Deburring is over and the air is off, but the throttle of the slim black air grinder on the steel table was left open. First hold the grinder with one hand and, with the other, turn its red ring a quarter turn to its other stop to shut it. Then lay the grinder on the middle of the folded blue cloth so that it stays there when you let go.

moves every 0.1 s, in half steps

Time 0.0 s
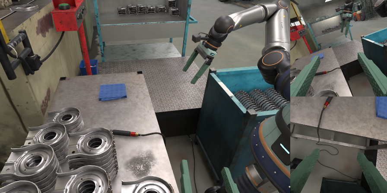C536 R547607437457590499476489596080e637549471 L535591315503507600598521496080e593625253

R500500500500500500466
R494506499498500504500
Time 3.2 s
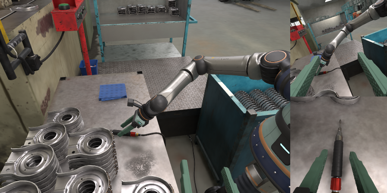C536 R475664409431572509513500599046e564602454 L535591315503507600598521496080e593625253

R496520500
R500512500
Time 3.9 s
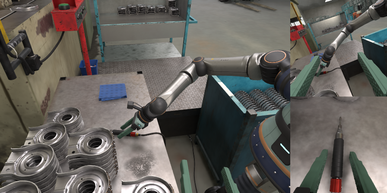C536 R474667409431572509513500599041e564603453 L535592315503507600598521496080e593625253

R500500500500500500460
R500500500500500500464
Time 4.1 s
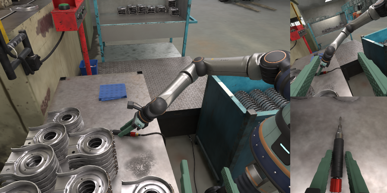C536 R474667409431572509513500599024e564603453 L535592315503507600598521496080e593625253

hold
hold
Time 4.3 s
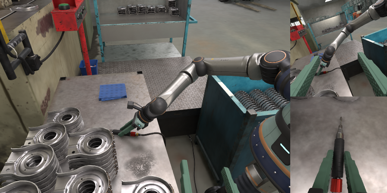C536 R474667409431572509513500599022e564603453 L535592315503507600598521496080e593625253

R500498500
R500488500
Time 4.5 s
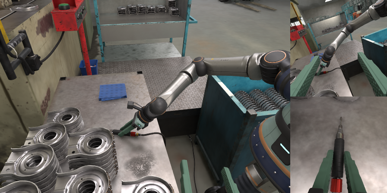C536 R475666409431572509513500599022e564603453 L535592315503507600598521496080e593625253

R500474500500498500500
R504454497496496498500
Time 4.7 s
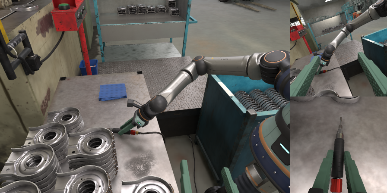C536 R475663409431572508512500599022e564602454 L535592315503507600598521496080e593625253

R507438494490492498500
R512430493486486496500
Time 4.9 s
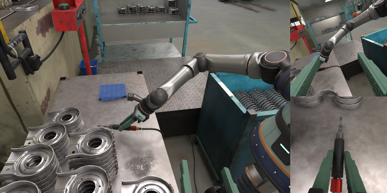C536 R475656408432573503509504600022e565599457 L535592315503507600598521496080e593625253

R515434492483484494500e521460534
R512446493485486495500
